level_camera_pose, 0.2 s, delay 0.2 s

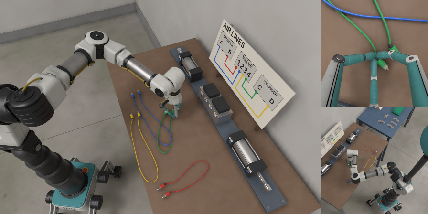R 28 956 611, 0 100 0, -27 0 96, 2, tips 0 -3 200, 7 7 199, -9 4 197. Base. Camera 968, -3 82 57, 100 4 0
R507739403500600500473500596002t500500500i500500500m500500500 B500500500

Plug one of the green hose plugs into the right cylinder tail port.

R507735403500600500474500597000t500510496i488490495m505499498
